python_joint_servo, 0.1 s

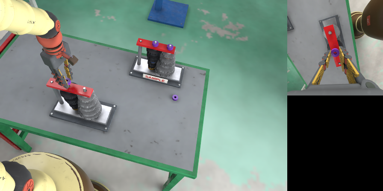R joints -12 -4 34 107 -1 44 -66, 467 94 258, -1 -1 -100, -98 20 0, 30. Torso joints 280. Base. Camera 31 -310 1007, 53 9 -85, 28 -96 7
arm.servo_j([-0.213, -0.075, 0.591, 1.866, -0.010, 0.765, -1.151])
arm.gripper.move(0.030)
torso.move(0.280)
base.move(0.000, 0.000, 0.000)

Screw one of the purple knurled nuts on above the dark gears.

arm.servo_j([-0.212, -0.074, 0.594, 1.867, -0.010, 0.760, -1.152])
arm.gripper.move(0.020)
